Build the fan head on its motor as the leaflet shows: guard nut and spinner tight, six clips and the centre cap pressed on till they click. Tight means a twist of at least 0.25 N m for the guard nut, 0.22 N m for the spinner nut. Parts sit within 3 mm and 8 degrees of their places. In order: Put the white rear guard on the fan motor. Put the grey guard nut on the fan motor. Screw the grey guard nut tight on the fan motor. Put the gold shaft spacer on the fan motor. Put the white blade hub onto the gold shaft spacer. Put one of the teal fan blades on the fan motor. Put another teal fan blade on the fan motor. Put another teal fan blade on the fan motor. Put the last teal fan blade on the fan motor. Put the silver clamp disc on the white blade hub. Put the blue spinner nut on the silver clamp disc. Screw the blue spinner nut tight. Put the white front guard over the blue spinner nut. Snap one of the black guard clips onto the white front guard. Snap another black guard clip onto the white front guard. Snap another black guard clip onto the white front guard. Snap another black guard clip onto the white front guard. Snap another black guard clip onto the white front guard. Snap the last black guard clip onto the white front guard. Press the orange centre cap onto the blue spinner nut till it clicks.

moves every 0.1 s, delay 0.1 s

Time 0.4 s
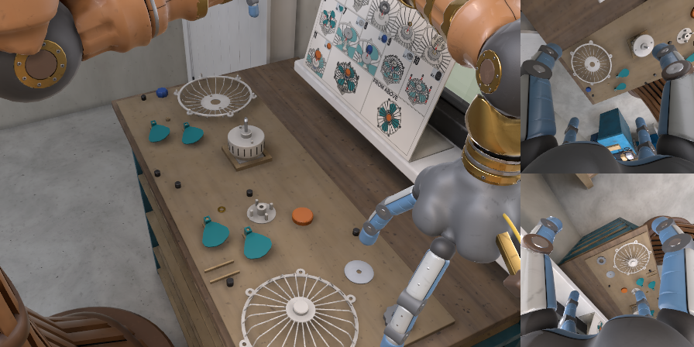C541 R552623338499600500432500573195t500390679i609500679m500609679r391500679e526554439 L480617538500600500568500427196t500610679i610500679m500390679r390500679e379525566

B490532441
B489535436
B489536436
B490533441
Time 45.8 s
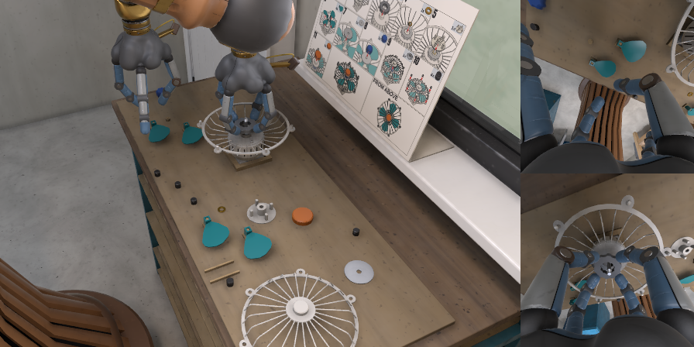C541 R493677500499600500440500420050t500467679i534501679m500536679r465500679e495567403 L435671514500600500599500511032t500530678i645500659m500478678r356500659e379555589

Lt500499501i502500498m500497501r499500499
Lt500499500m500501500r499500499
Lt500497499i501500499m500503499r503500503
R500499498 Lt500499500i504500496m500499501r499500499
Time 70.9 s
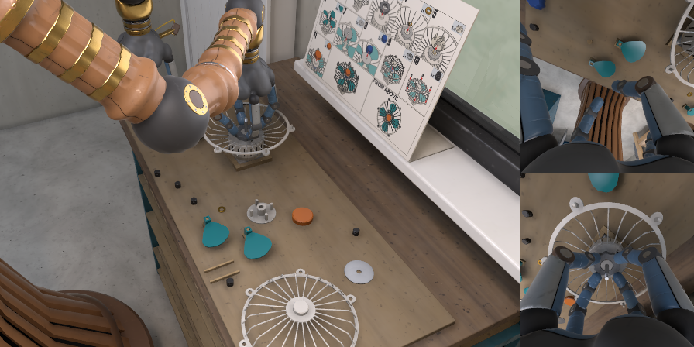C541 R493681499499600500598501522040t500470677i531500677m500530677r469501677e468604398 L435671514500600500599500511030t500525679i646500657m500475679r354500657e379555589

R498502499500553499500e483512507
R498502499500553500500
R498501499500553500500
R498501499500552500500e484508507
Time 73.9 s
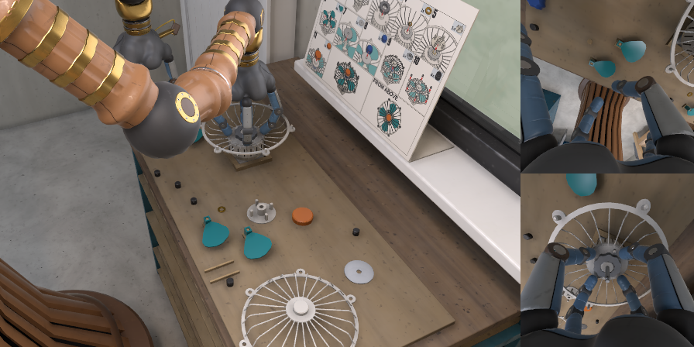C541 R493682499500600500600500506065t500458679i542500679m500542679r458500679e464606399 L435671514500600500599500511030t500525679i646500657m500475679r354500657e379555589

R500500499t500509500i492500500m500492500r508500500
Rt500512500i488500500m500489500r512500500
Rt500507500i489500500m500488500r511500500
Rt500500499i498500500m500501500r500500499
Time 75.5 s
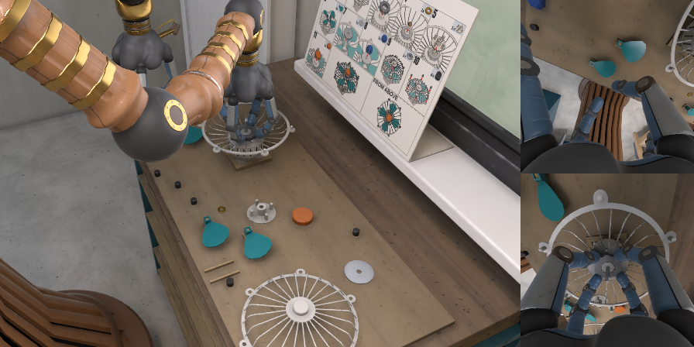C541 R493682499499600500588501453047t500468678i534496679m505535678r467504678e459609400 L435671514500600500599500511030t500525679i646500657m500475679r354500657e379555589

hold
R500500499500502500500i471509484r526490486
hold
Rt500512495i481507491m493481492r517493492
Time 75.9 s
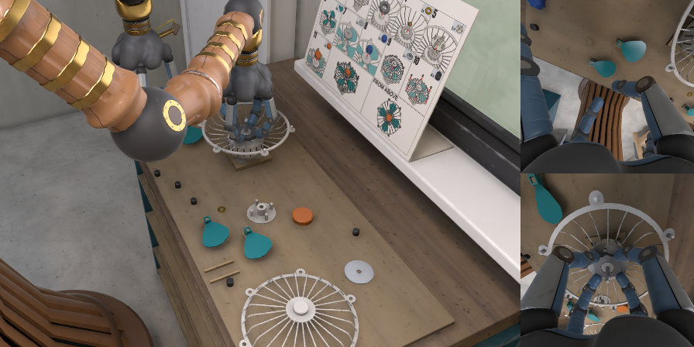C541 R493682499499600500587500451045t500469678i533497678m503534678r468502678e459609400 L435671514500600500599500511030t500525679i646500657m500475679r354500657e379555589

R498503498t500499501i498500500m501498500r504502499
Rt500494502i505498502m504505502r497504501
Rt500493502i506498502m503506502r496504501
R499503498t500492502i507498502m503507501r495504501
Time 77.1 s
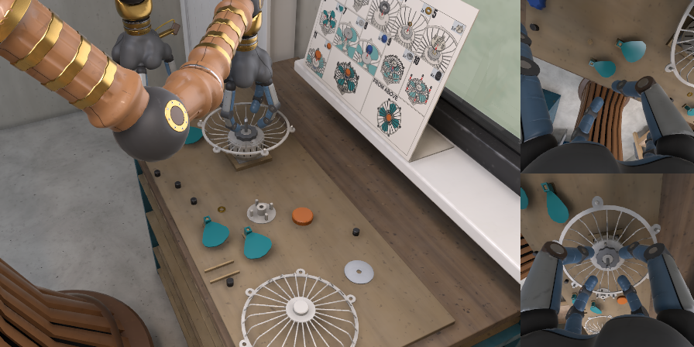C541 R493672499500600500586500449068t500455679i543499679m501543678r457501679e460609400 L435671514500600500599500511030t500525679i646500657m500475679r354500657e379555589

R500488498500500500500
R499496499
hold
hold
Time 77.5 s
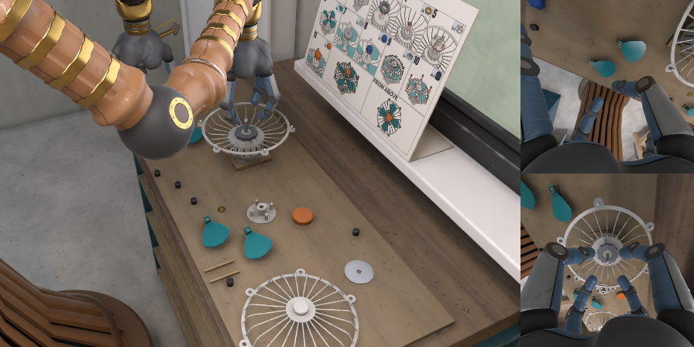C541 R493668499500600500586500449068t500456679i544500679m501544679r457500679e462608400 L435671514500600500599500511030t500525679i646500657m500475679r354500657e379555589

Rr499500500
Rt500490503i514500504m499510503r485500504
Rt500472505i547500504m499531506r452500505
Rt500452503i577500493m500550503r422500493
Rt500447497i584501478m500551498r417500478
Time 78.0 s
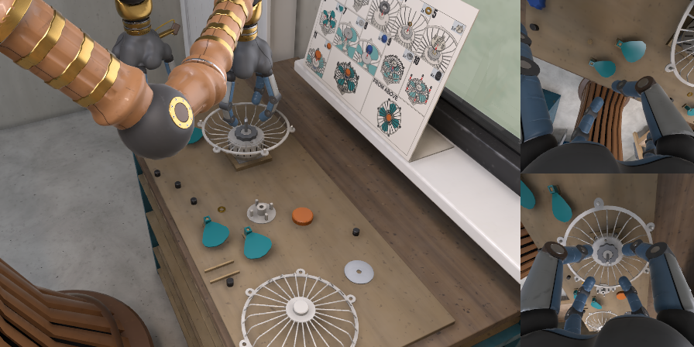C541 R493668499500600500586500449088t500446682i558499683m500554682r441500683e462608400 L435671514500600500599500511030t500525679i646500657m500475679r354500657e379555589

Ri560501475m500540494r441500474
Rt500480496m500522495
Rt500491498i511500491r488500490
Rt500495499
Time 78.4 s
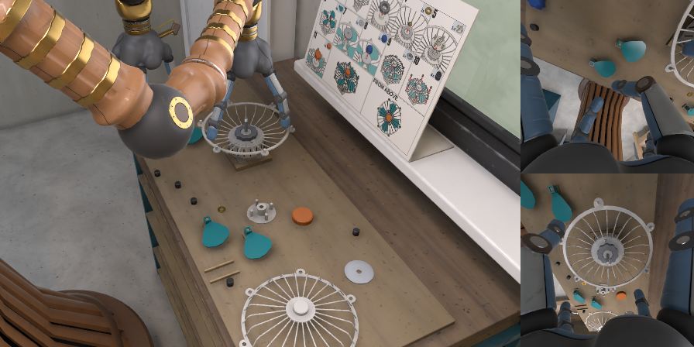C541 R493668499500600500586500449194t500393680i642500661m500607680r359500662e462608400 L435671514500600500599500511030t500525679i646500657m500475679r354500657e379555589

Ri503500497r497500498
Rt500501500i503500497
R499498496500497500500t500510500m500495500
R498495491500492500500t500514500m500489500
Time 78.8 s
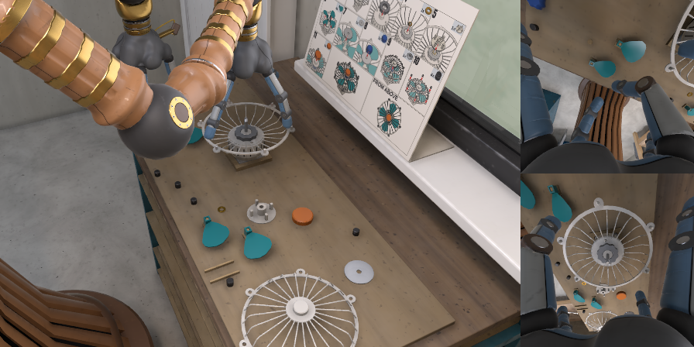C541 R493668499500600500586500449195t500389679i643500660m500609679r353500657e462608400 L435671514500600500599500511030t500525679i646500657m500475679r354500657e379555589

R497494486500488500500t500512500m500488500
R495494484500486500500t500508500m500489500
R494496482500483500500t500506500m500489500
R494498479500478500500t500505500m500489500e503500482
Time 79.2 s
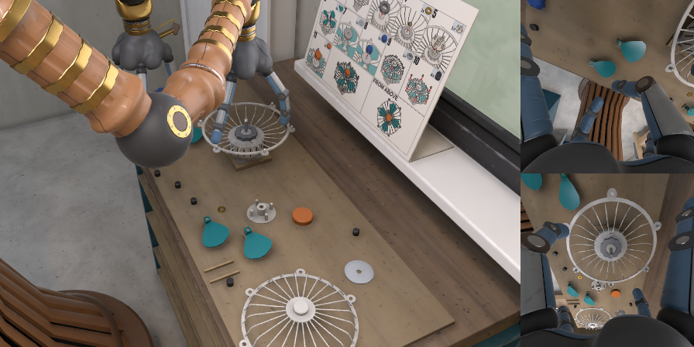C541 R491666494500600500593500464173t500404679i643500661m500597679r354500657e461609395 L435671514500600500599500511030t500525679i646500657m500475679r354500657e379555589

R494500476499475501500t500505500m500489500e505499479
R494501475499474501500t500507500m500489500e504500479
R494503476500473500500t500507500m500488500e503500478
R494505476500473500500t500508500m500488500e503499478
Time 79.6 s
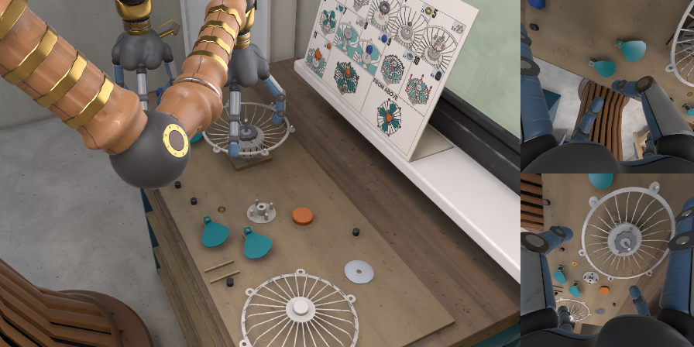C541 R489666485500600500600500501153t500411679i643500661m500584679r354500657e461610385 L435671514500600500599500511030t500525679i646500657m500475679r354500657e379555589

R494507476499472501500t500508500m500488500e504497479
R495508476499472501500t500508500m500488500e506496479
R495508477499472500500t500508500m500488500e507495478
R494508478499472500500t500508500m500488500e508493479
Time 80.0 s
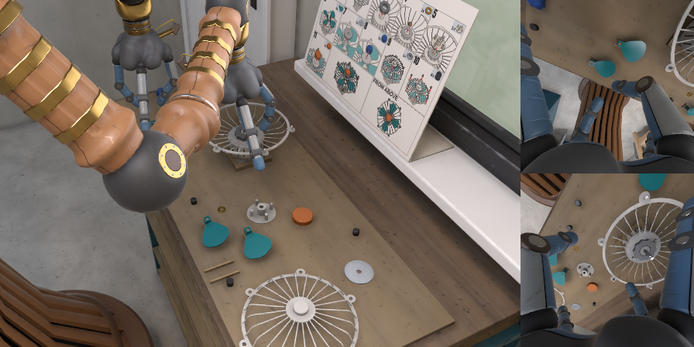C541 R486669475500600500590500543129t500421679i643500661m500569679r354500657e462610374 L435671514500600500599500511030t500525679i646500657m500475679r354500657e379555589

R494509478499473501500t500508500m500488500e509491479
R494510479500473501500t500510500m500488500e509490479
R495512479500472501500t500512500m500488500
R494512480500472501500t500512500m500488496
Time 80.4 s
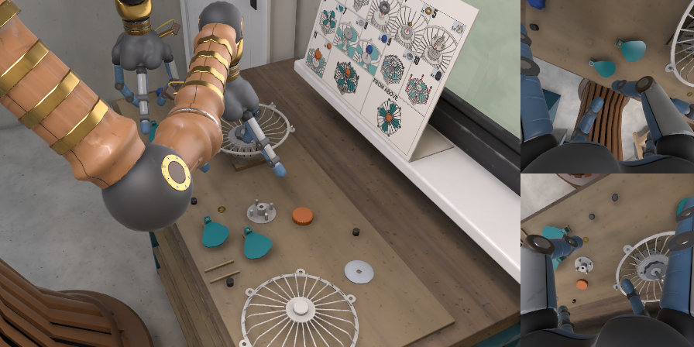C541 R484673466501600500564499577105t500431679i643500661m500555679r354500657e465607363 L435671514500600500599500511030t500525679i646500657m500475679r354500657e379555589

R495513480499472500500t500512500m500487492
R495513480499472500500t500512500m500489489
R495514482500473501500t500513499m500488488
R495516484500474501500t500513493m500489491
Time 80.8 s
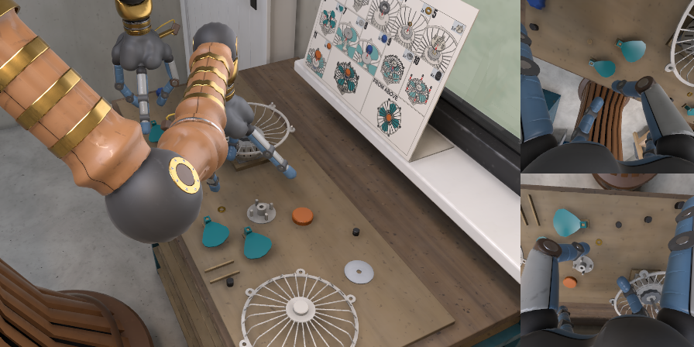C541 R482679457501600500524500597074t500446679i643500661m500540672r354500657e469601354 L435671514500600500599500511030t500525679i646500657m500475679r354500657e379555589

R496518486500474501500t500512489m500489495e514485492
R496519487500475500500t500511487m500491498e514485495
R497518490500478500500t500512490
R497515495500482500500t500510494
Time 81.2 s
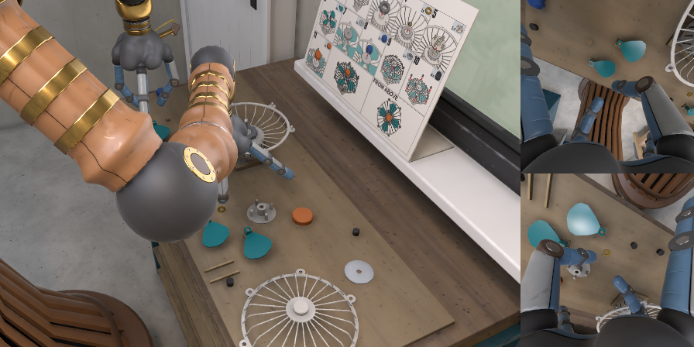C541 R480687451501600500484500599045t500462669i643500661m500527663r354500657e474595350 L435671514500600500599500511030t500525679i646500657m500475679r354500657e379555589

R499512499500486500500t500507498
R499511501500489501500t500505499
R500509501500492500500t500504500
Rt500494501i503500497m500496498r501500501
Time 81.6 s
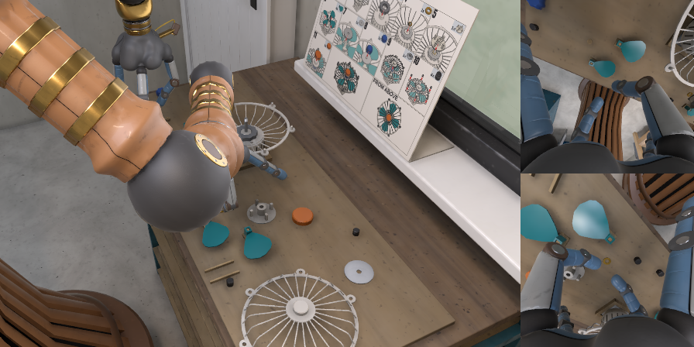C541 R480694450500600499461500592032t500473663i643500661m500524663r354500657e477592351 L435671514500600500599500511030t500525679i646500657m500475679r354500657e379555589

R499500500500499500500t500501500i505500496m500500501r501500500
Rm500501500
Rt500505499i504500497m500502501r499500499
Ri501500499r495500496
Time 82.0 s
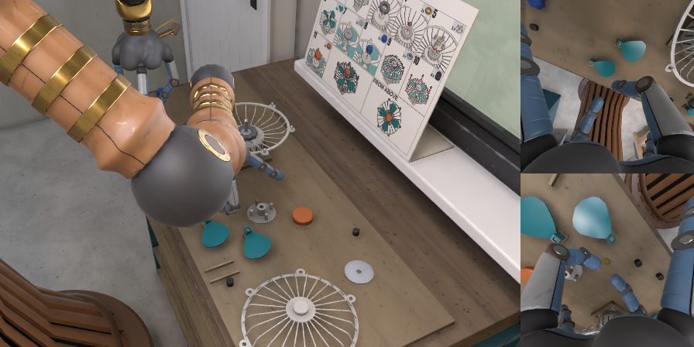C541 R480695451500600499458501591030t500473663i645500658m500523663r357500660e478592352 L435671514500600500599500511030t500525679i646500657m500475679r354500657e379555589

Rr495500496
R499500500
hold
hold
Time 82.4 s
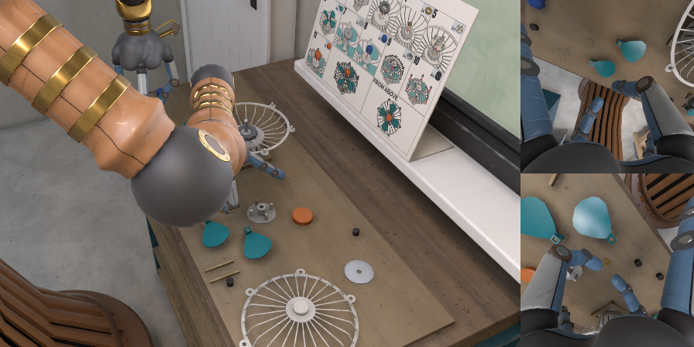C541 R480695451500600499458501591029t500475663i645500659m500524663r354500658e478592352 L435671514500600500599500511030t500525679i646500657m500475679r354500657e379555589

hold
R500508498
R500517498
R499517499501500500500
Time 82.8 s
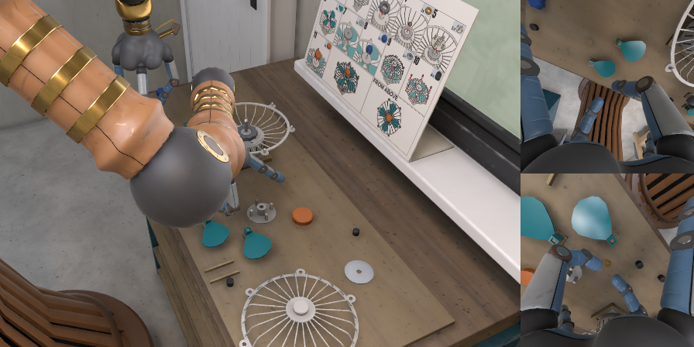C541 R480698451500600499458501591029t500475663i644500659m500524663r355500659e477593352 L435671514500600500599500511030t500525679i646500657m500475679r354500657e379555589

R499513499
R499507499
hold
R500499499
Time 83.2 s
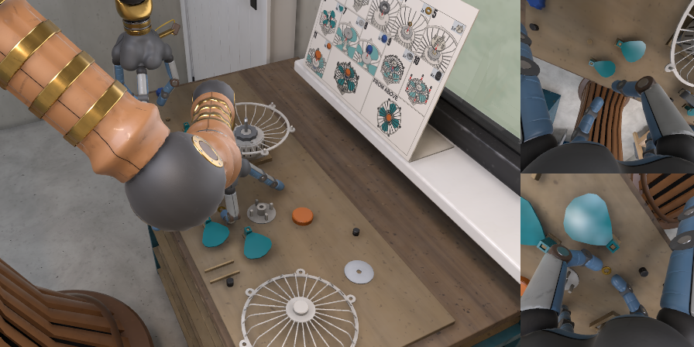C541 R480703451500600500458500591029t500475663i644500659m500524663r355500659e476595353 L435671514500600500599500511030t500525679i646500657m500475679r354500657e379555589

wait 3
R499501499t500505500m500495500
R500502500
Rt500505500m500495500
Rt500505500m500495500
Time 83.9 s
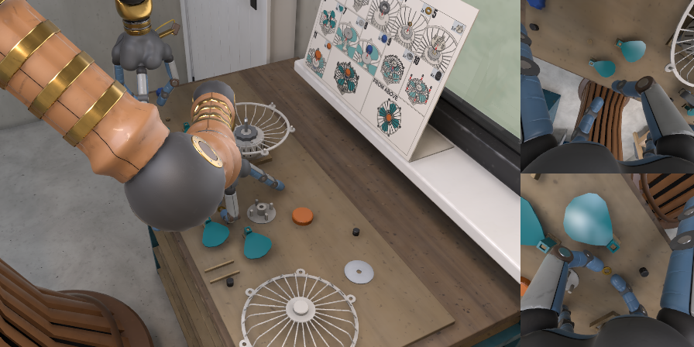C541 R480703451500600500458500591023t500479663i644500659m500522663r355500659e476595353 L435671514500600500599500511030t500525679i646500657m500475679r354500657e379555589

Rt500505500m500495500
Rt500505500m500495500
Rt500505500m500495500
Rt500505500m500495500
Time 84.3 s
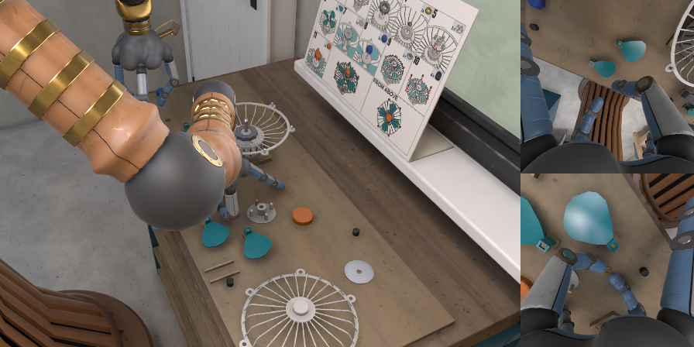C541 R480703451500600500458500591012t500485662i644500659m500517663r355500659e476595353 L435671514500600500599500511030t500525679i646500657m500475679r354500657e379555589

R499499499t500501499i501500499m500498498r499500499
R499496499t500502497i497500502m500495496r503500503
R499491499i494500505m500495495r507500506
R500486499t500505497i493500506m500493496r508500507 L499499499
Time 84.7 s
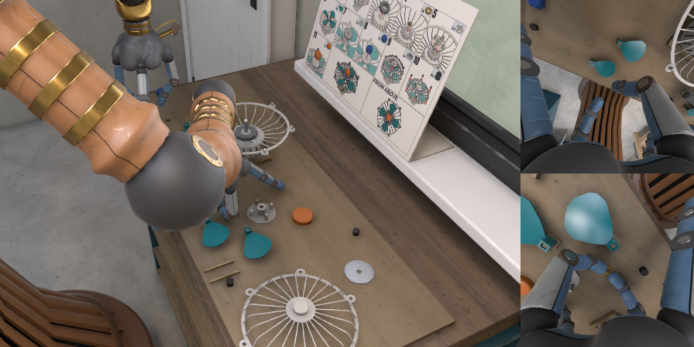C541 R480702451500600500458500591011t500485663i643500661m500516663r356500660e476595353 L435671514500600500599500511030t500525679i646500657m500475679r354500657e379555589

R499485499i495500503m500494497r508500506
R499486499
R500491499i498500502m500493496r505500503
Rt500504497i492500505r506500504
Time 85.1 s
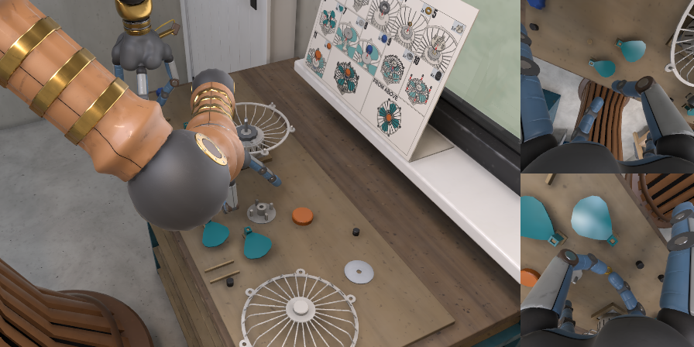C541 R480696451500600500458500591011t500486663i633500668m500516664r366500667e477593352 L435671514500600500599500511030t500525679i646500657m500475679r354500657e379555589

Rr507500504
Ri494500503r507500504
R499497500i496500502
R500486501500501500500i496500502r505500503
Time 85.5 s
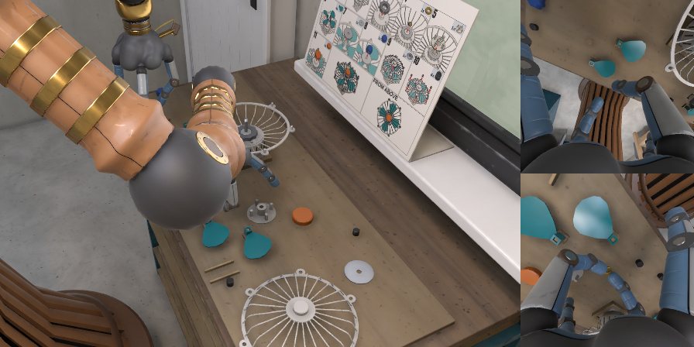C541 R480695451500600500458500591011t500486663i626500672m500516664r373500671e477593352 L435671514500600500599500511030t500525679i646500657m500475679r354500657e379555589

R502473505500502500500
R504462517500504500500
R506457531500506500500
R510461544500507500500e515493541
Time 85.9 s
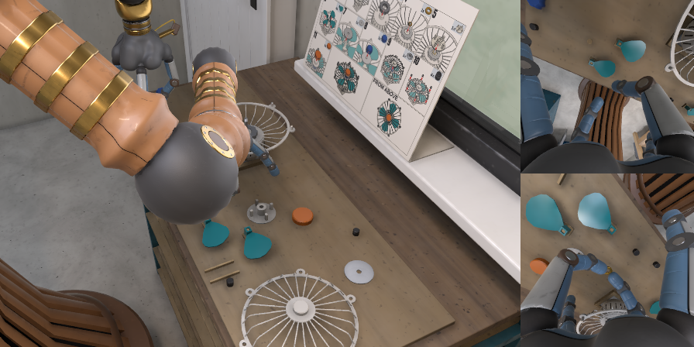C541 R481685454500600500461500592011t500486663i623500674m500516664r378500674e480590353 L435671513500600500599500511030t500525679i646500657m500475679r354500657e379555589

R513470553500508500500e515493552
R514480559500508500500e511494560
R515487561500508500500e506494562
R514494557501507499500e502494558
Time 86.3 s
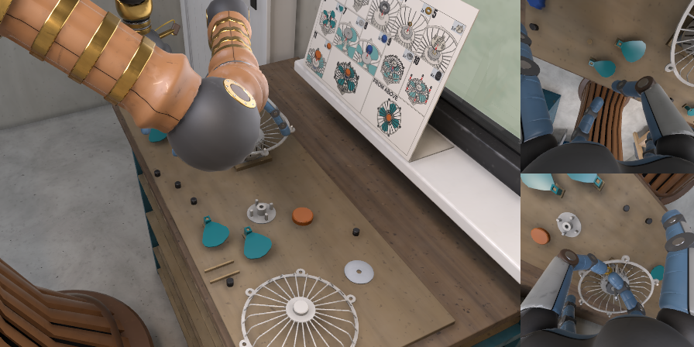C541 R487671477500600500472500596011t500486663i622500674m500516664r378500674e486587373 L435671514500600500599500511030t500525679i646500657m500475679r354500657e379555589

R512501548501506499500e499494550
R508507530501504499500
R503509514
R501507503502501499500t500503498i499500501m501492495r501500500
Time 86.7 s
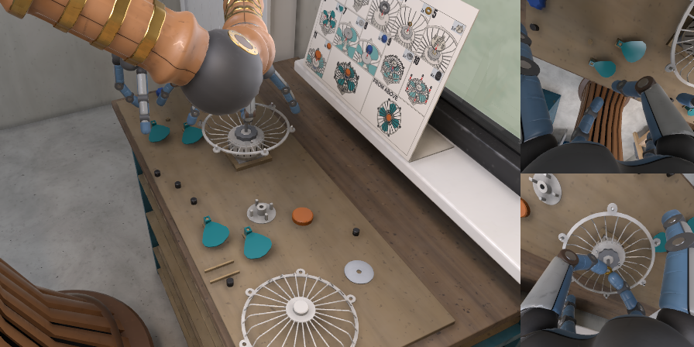C541 R493672498499600499481501598011t500486663i622500674m500516664r378500674e486585395 L435671514500600500599500511030t500525679i646500657m500475679r354500657e379555589

R500502499
hold
hold
R500500499
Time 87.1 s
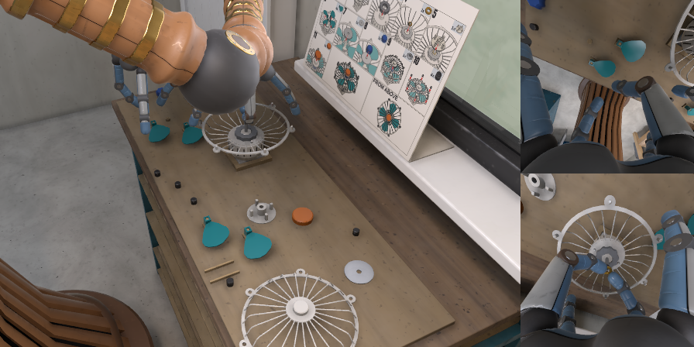C541 R493673499500600500482500598011t500485664i622500675m500516664r379500675e485586396 L435671514500600500599500511030t500525679i646500657m500475679r354500657e379555589

R500501499
R499503498
R499505498
R500507498
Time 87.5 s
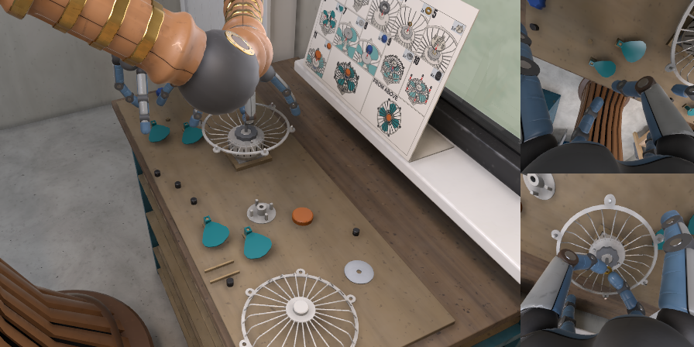C541 R493674499500600500482500598011t500485664i621500675m500516664r379500674e485586396 L435671514500600500599500511030t500525679i646500657m500475679r354500657e379555589

R500510498
R500514498
R500517499
R500515499
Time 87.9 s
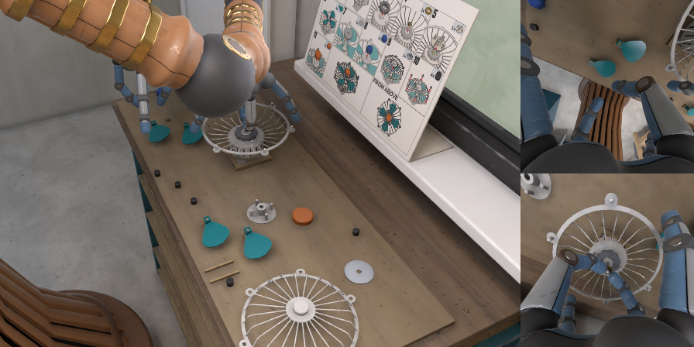C541 R493679499500600500482500598011t500485664i621500675m500516664r379500674e484588397 L435671514500600500599500511030t500525679i646500657m500475679r354500657e379555589

R500510499
R499504498
hold
hold
